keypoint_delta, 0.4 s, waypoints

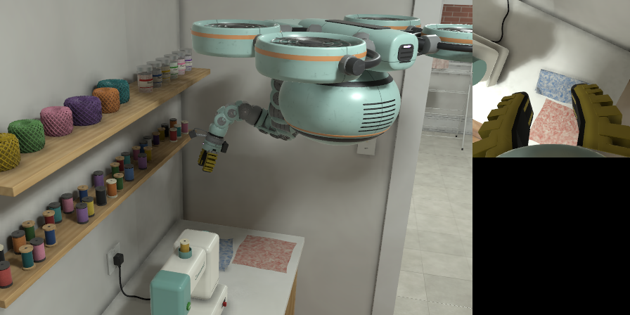R -102 705 1768, -32 94 -11, -32 0 95, 42. Camera 1109, 1 35 94, 100 -2 0

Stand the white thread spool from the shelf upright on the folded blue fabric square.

R476405514421471517451469514
